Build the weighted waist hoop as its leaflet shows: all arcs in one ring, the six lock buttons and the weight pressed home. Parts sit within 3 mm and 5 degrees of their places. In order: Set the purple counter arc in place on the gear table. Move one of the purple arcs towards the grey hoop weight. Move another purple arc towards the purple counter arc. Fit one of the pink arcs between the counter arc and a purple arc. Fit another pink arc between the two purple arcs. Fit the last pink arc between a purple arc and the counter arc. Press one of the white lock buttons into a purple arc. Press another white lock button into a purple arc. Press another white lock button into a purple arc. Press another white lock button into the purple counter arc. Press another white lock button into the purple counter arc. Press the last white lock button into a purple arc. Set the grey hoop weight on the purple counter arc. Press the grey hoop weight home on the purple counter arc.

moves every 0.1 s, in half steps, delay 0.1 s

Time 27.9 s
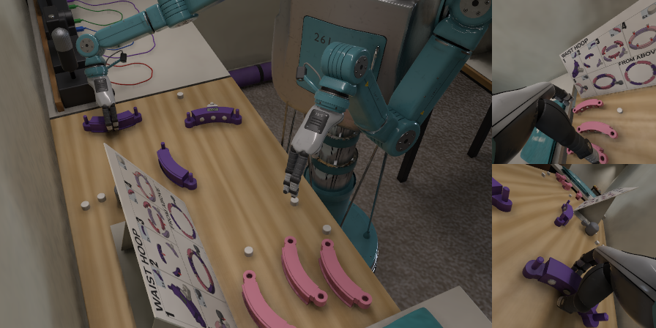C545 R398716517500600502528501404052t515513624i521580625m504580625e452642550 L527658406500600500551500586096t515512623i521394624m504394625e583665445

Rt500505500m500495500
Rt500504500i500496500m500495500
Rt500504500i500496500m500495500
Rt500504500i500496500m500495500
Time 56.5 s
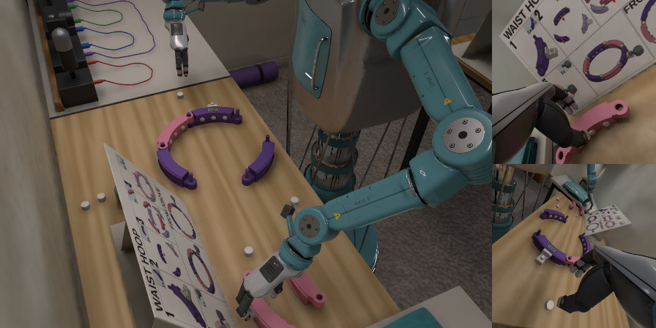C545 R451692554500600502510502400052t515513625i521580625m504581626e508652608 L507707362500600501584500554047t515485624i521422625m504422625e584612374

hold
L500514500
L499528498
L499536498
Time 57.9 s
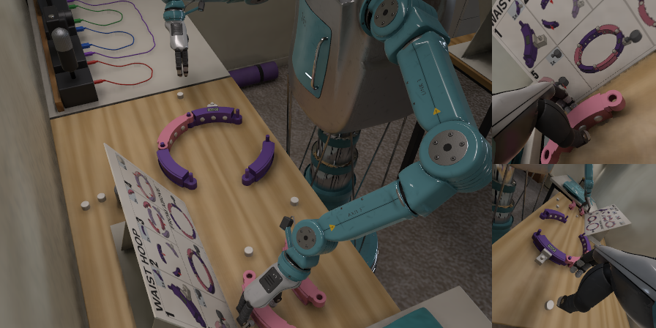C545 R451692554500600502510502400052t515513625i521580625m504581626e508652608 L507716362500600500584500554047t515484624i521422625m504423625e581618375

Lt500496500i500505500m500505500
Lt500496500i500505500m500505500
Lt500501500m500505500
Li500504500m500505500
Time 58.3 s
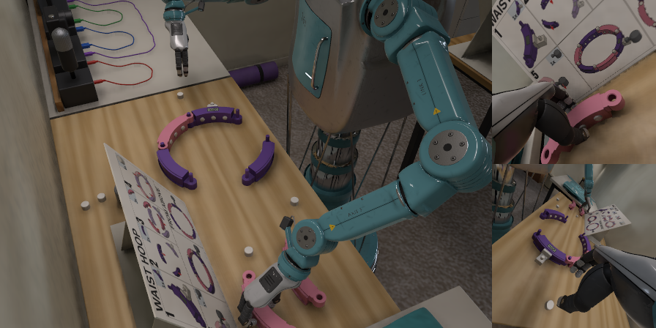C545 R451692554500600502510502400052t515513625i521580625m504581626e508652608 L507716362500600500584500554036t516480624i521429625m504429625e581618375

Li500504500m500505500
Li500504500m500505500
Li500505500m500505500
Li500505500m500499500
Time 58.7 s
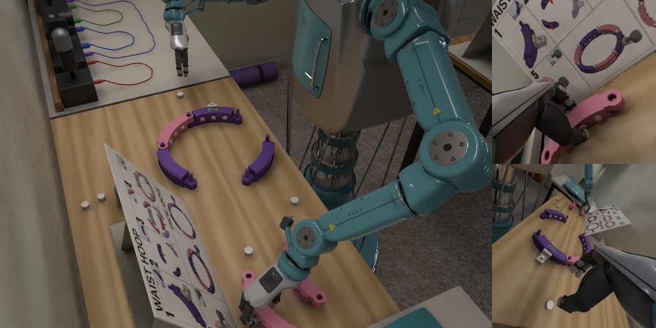C545 R451692554500600502510502400052t515513625i521580625m504581626e508652608 L507716362500600500584500554032t515481624i521433625m504434625e581618375

Li500505500m500499500
Lt500488498i500505498m500504498
Lt501476495i499511496m500508497
Lt502468491i499516493m500511496
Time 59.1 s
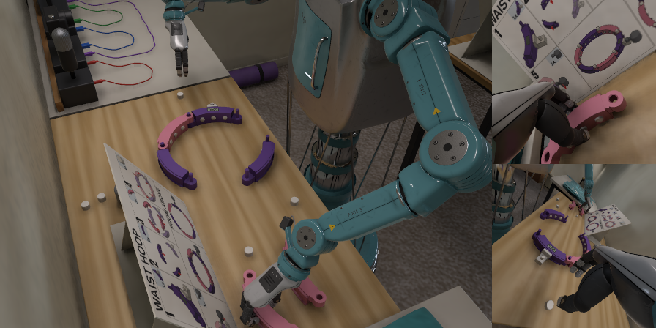C545 R451692554500600502510502400052t515513625i521580625m504581626e508652608 L507716362500600500584500554031t515482624i521437626m504435625e581618375

hold
Li499518493m501511496
hold
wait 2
L500480500
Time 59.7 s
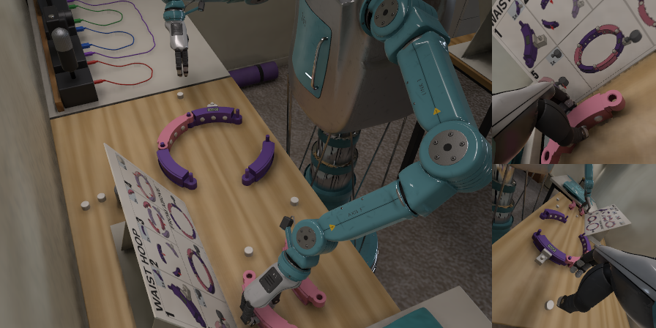C545 R451692554500600502510502400052t515513625i521580625m504581626e508652608 L507716362500600500584500554027t515479624i521436625m504437625e581618375

L503456501
L503432503500498500500
L502420514500494500500
L494434540502486499500
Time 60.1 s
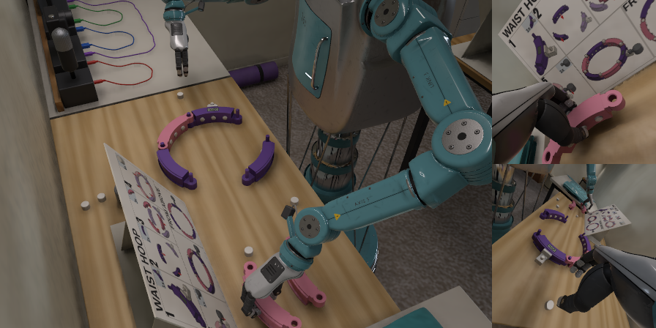C545 R451692554500600502510502400052t515513625i521580625m504581626e508652608 L507706363500600500583500555027t515479624i521436625m504437625e584613374

L485462568502476499500
L476486586501470497500
L469494592499468498500e452544501
L470498594500468500500
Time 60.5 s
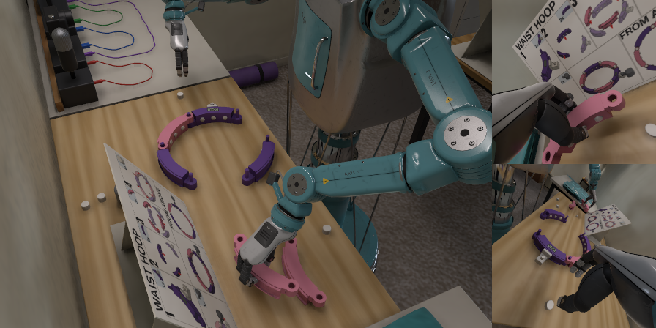C545 R451692554500600502510502400052t515513625i521580625m504581626e508652608 L504698377500600501572499569027t515479624i521436625m504437625e583612374

L470498594500468500500
L472500594501468497500
L470498594501468497500
L474500593499468498500
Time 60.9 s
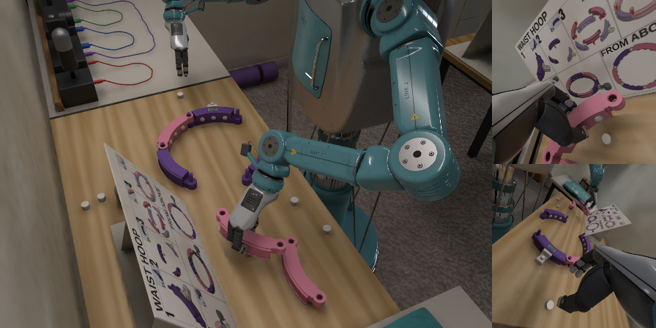C545 R451692554500600502510502400052t515513625i521580625m504581626e508652608 L498698397500600502554498584027t515479624i521436625m504437625e570624376

L476502592500468500500
L475502590500468500500e418562557
L473500591501468497500e416556566
L471498592501468497500e416546572
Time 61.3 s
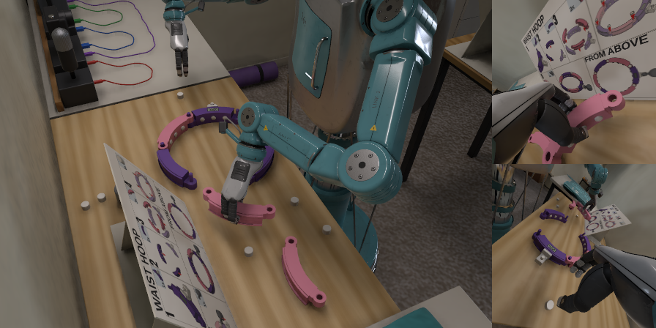C545 R451692554500600502510502400052t515513625i521580625m504581626e508652608 L493698414500600502536498593027t515479624i521436625m504437625e553639386

L472498594502468499500e396502562
L474500593500468500500e379462555
L474500588500468500500e383452562
L476504588500468500500e404466574
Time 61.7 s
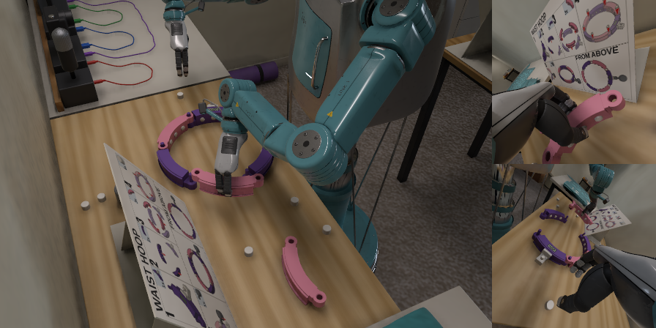C545 R451692554500600502510502400052t515513625i521580625m504581626e508652608 L487698436500600503510497599027t515479624i521436625m504437625e532641400

L479508583502470499500e429484578
L485524558502480499500e461502559
L490538528502490499500
L496536508
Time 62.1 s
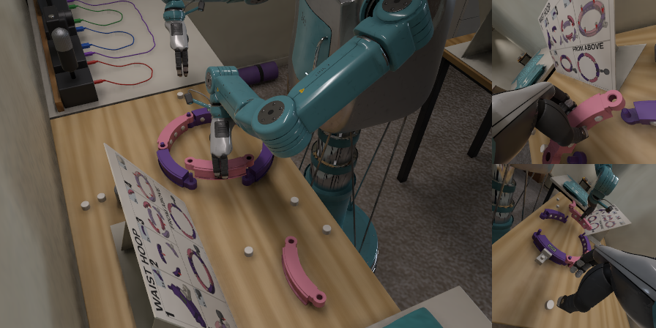C545 R451692554500600502510502400052t515513625i521580625m504581626e508652608 L483702451499600503492497600027t515479624i521436625m504437625e516637415

L499524503t504471491
L500512500
hold
L500502500
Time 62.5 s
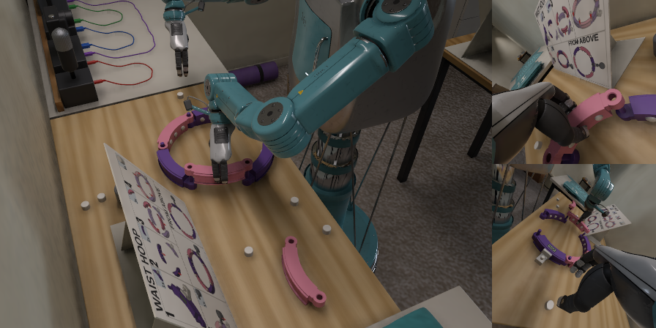C545 R451692554500600502510502400052t515513625i521580625m504581626e508652608 L483707451499600503491497600027t516479624i521436625m504437625e517640417

hold
hold
hold
L500502500500502500500t501471491
L498506501501506497500
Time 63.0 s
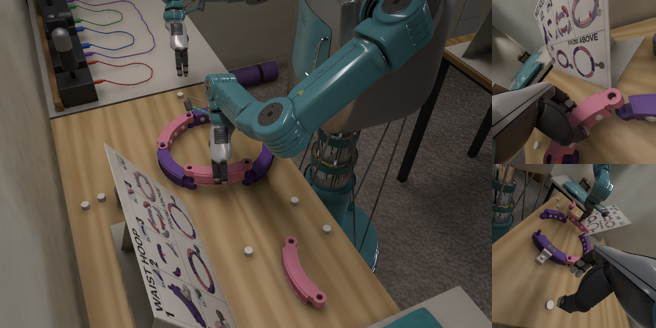C545 R451692554500600502510502400052t515513625i521580625m504581626e508652608 L483707451499600503492497600027t517479624i521436625m504437625e517640417

L498506501501506497500
L498504501502504499500
L498502501
hold
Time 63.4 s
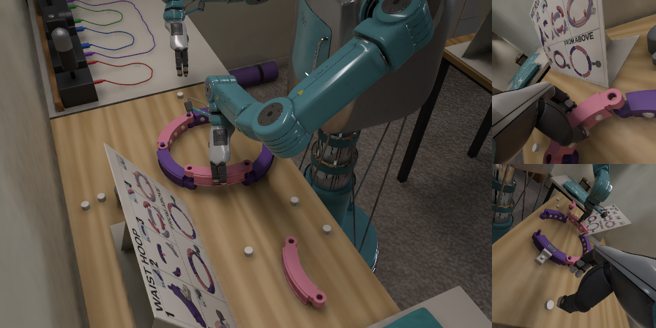C545 R451692554500600502510502400052t515513625i521580625m504581626e508652608 L482708452501600504495496600027t517479624i521436625m504437625e517640417

hold
L501502502502502499500
L501504502
hold
L500502500t500471491i500518494
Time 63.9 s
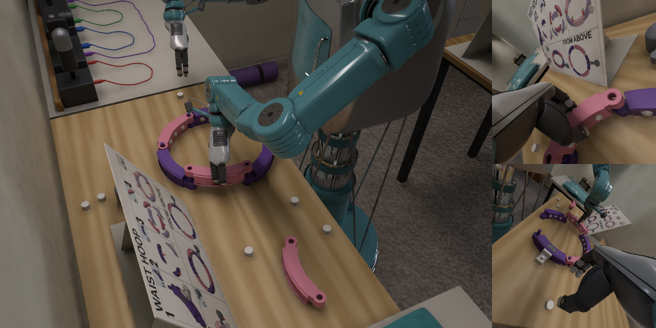C545 R451692554500600502510502400052t515513625i521580625m504581626e508652608 L482709452501600505496495600027t517479624i521436625m504437625e517640417

L501504502
L501506502
L500508500
L500510500
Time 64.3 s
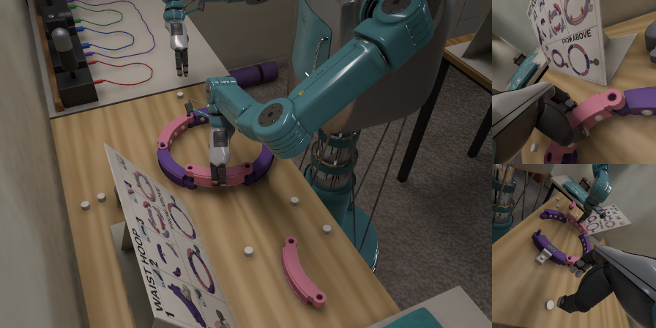C545 R451692554500600502510502400052t515513625i521580625m504581626e508652608 L482710452501600505496495600027t516479624i522437625m505437625e517640418

L500510500
L500510500500502500500
L500508500
L500508500
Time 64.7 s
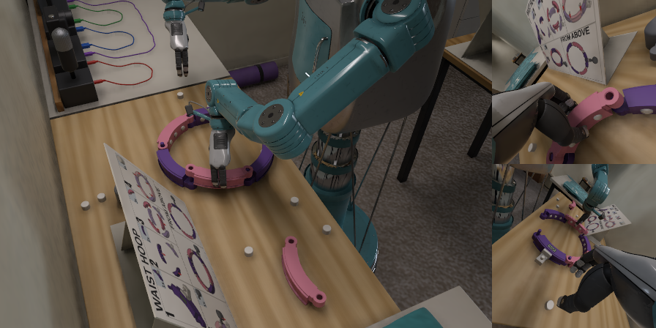C545 R451692554500600502510502400052t515513625i521580625m504581626e508652608 L482711452501600505496495600027t516479624i523436625m505437625e517641418

hold
L500508500
hold
hold
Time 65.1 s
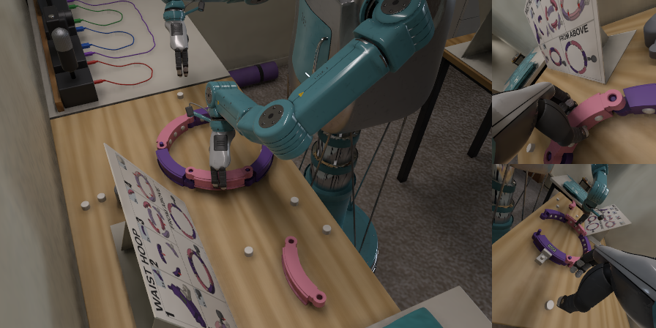C545 R451692554500600502510502400052t515513625i521580625m504581626e508652608 L482713452501600505496495600027t515479624i523437625m505437625e518642418

hold
L501500497500498500500
L501502497
L504504499499496498500
L504506499499496498500
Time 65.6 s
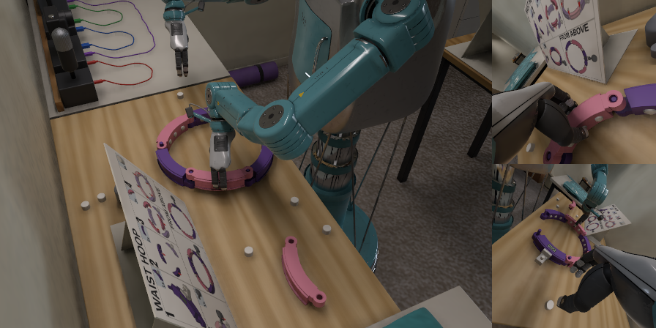C545 R451692554500600502510502400052t515513625i521580625m504581626e508652608 L482713452501600505496495600027t515479624i523437625m505437625e518642418

L504506499499496498500
L502506499500496500500t503471491
L502506499500496500500
L502504499500496500500
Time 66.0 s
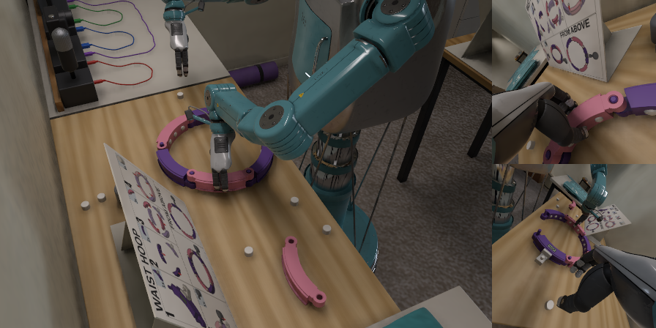C545 R451692554500600502510502400052t515513625i521580625m504581626e508652608 L483714451502600505493495600027t514479624i523437625m505437625e518643419

L502504499499496498500
hold
hold
Lt504471491i498517494m500511495
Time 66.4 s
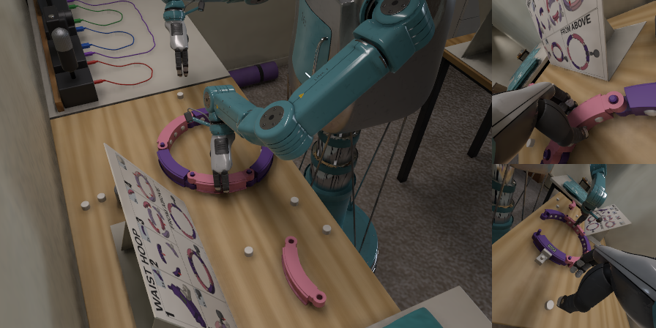C545 R451692554500600502510502400052t515513625i521580625m504581626e508652608 L483715451502600505490496599027t515479624i523437625m505437625e518643420

hold
hold
L500500500500498500500
L498500501500496500500
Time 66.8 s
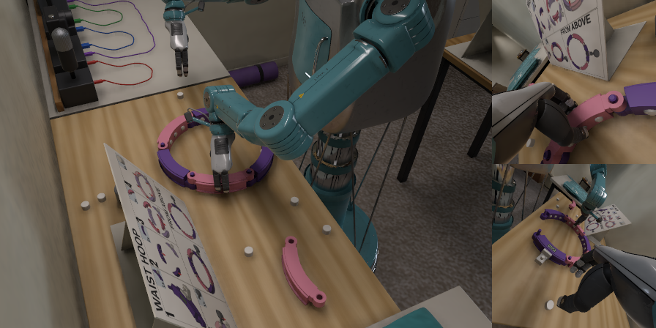C545 R451692554500600502510502400052t515513625i521580625m504581626e508652608 L483715451502600505490496599027t515479624i523437625m505437625e518643420

L496500501500494500500
Lt505470491
L498500501500496500500
hold
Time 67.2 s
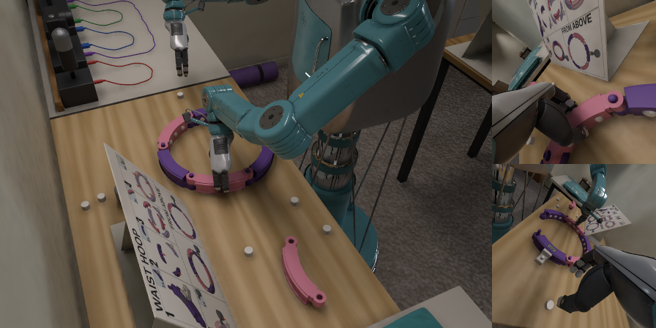C545 R451692554500600502510502400052t515513625i521580625m504581626e508652608 L483715452502600505487496599027t515479624i523437625m505437625e518644420

L500500500500498500500
L500498500
hold
hold
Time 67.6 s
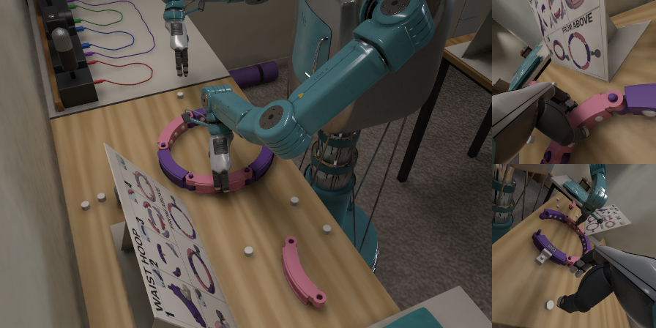C545 R451692554500600502510502400052t515513625i521580625m504581626e508652608 L483715452502600505486496599027t516479624i523437625m505437625e518644421

hold
L501500497500502500500
L503502497
L503502497501504502500
L502502499
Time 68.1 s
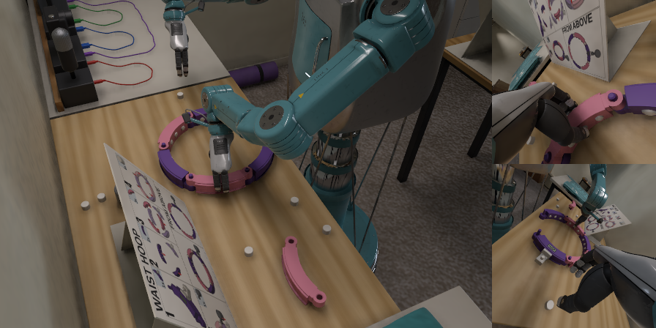C545 R451692554500600502510502400052t515513625i521580625m504581626e508652608 L483715451502600505487496599027t517479624i522437625m505437625e518644420

L502502499502502499500
L500502500
L500502500
L500504500
